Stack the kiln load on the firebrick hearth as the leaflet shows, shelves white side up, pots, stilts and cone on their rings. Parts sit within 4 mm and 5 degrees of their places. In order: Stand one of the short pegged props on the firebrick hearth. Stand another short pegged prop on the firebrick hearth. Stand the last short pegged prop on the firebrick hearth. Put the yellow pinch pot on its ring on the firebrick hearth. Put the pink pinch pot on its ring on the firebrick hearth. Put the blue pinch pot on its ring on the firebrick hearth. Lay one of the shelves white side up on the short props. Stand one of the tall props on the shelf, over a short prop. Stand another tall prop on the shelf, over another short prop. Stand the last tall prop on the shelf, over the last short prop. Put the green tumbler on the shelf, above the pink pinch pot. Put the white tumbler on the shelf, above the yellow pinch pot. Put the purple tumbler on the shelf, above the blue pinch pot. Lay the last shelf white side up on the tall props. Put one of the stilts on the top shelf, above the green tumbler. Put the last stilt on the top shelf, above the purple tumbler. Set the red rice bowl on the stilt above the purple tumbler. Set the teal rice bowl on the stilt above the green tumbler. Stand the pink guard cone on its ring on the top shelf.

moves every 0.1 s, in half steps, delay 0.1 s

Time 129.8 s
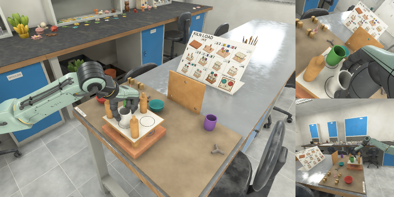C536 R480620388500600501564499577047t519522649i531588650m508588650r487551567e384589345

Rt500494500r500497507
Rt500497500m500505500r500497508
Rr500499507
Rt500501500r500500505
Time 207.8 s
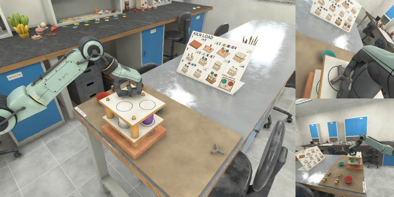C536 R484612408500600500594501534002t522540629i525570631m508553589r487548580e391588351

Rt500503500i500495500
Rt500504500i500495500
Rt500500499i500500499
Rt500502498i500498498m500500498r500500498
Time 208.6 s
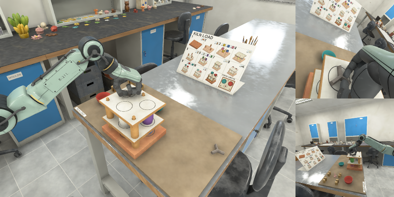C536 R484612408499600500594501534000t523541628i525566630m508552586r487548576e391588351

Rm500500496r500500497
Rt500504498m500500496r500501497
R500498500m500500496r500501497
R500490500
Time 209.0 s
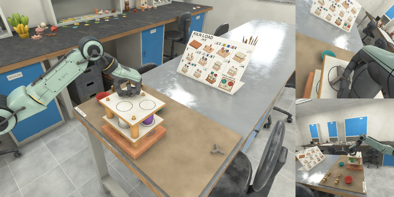C536 R484612408500600500594501534000t523541629i525566631m508552581r487549572e391588351

R500482500501502502500m500501498r500501498
R508476506501504502500
R515474508500506500500
R504476501499508498500
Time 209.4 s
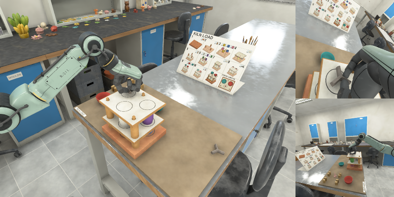C536 R485608409499600500595501532000t522542628i525566631m508553578r487550570e393588352

R489484491499508498500
R487504491
R494522495500502500500
R500520500500502500500
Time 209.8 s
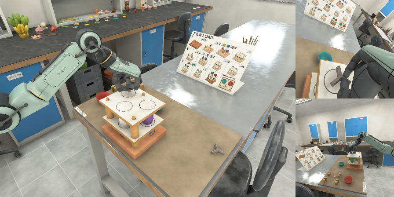C536 R484608407500600500596500527000t522542628i525566631m508553578r487550570e392588352

hold
hold
hold
hold
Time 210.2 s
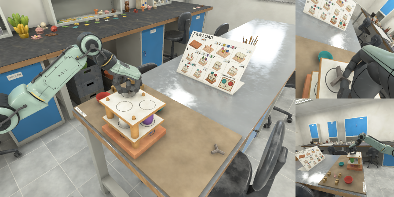C536 R484609408500600500596500527000t522542628i525566631m508553578r487550570e392588352

hold
hold
R502498499
hold
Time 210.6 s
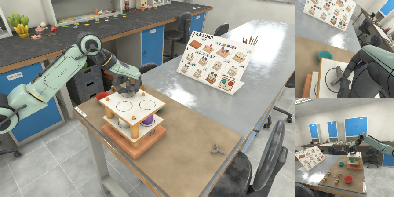C536 R484609408500600500596500527000t522542628i525566631m508553578r487550570e392588352

hold
hold
R500502500500502500500
R500506500501506498500t501503499r500501500
R498506501501506498500
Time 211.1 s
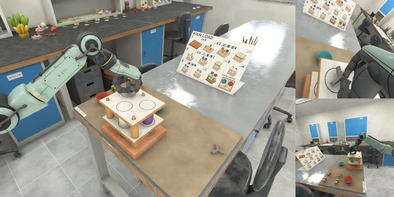C536 R484609407500600500597500526000t522542628i525566631m508553578r487550570e392588352

R498506501501506498500
R498506501501506498500
R499508498501504498500
R499510498
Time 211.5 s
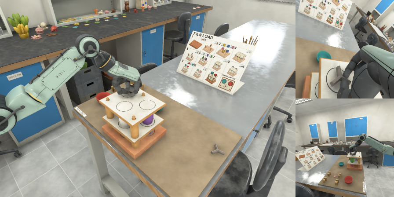C536 R484610408502600501598497521000t522542628i525566631m508553578r487551569e390589351

R500512500500502500500t501502499
R500508500t500501500i500499500
Rt500499500i500501500
R500500500
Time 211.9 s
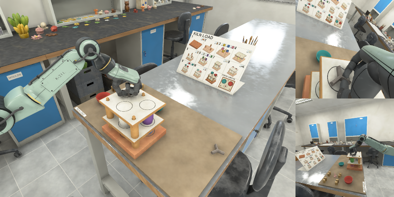C536 R484612408502600501598497520000t522541629i525567631m508553578r487551569e389589350

Rt500499500i500501500
Rt500499500i500501500
Rt500497500i500504500
Rt500492500i499509499m500499503r500499503
Rt500491501i498511499m500499507r500498506
Rt500495500i498508500m500500507r500498508
Rt500499500m500500507
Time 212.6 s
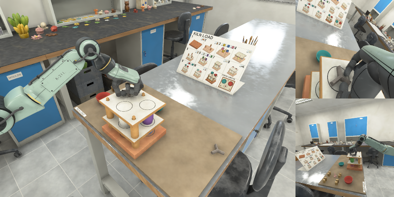C536 R484612408502600501598497520013t522532629i524577630m508552583r487549574e389589350

Rt500502499m500500505r500499504
Rt500502500
hold
Rr500500501
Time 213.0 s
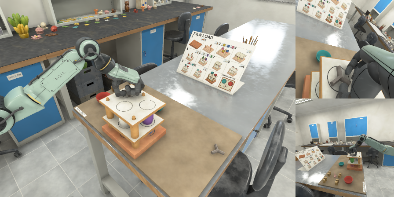C536 R484612408502600501598497520012t522534629i523579631m508552589r487548579e389589350

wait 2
R500484500m499500501
R500466500i500499500
R504454499
R515452496
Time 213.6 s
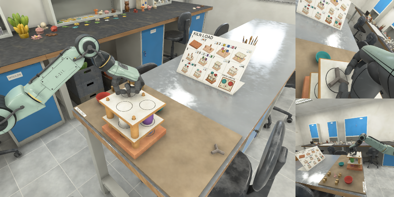C536 R484609408503600501598497520012t522534629i523579631m508552589r487548580e390588351

R547462488498502501500
R575476480498504501500
R591484476499504502500
R597486474498504501500
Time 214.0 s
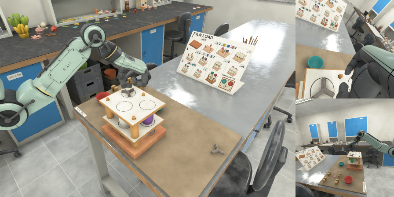C536 R493600405502600501598498519012t522534629i523578631m507552590r487548580e399587356

R597488474498504499500
R596488472498506501500
R596490472500506500500
R596494472499508498500
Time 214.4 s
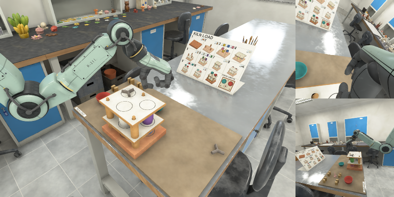C536 R515598399500600499599500516012t522534629i523578631m507552590r487548580e416581360

R598498471499510498500
R597500469499510498500
R595504468499510498500
R594506466499512498500
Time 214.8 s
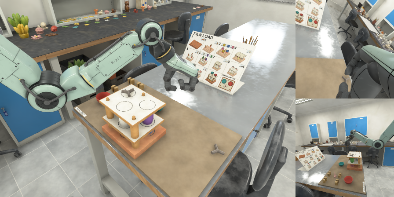C536 R539597391499600499600501508012t522534629i523578631m507552590r487548580e436571361

R591512463499514498500
R590516459501514498500
R587518454501514498500
R583522449501512498500
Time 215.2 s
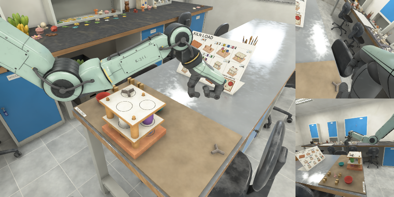C536 R559600383498600500600502498012t522534629i523578631m507552590r487548580e450560360

R571528450501508496500
R560532455501506496500
R538536472
R517534487
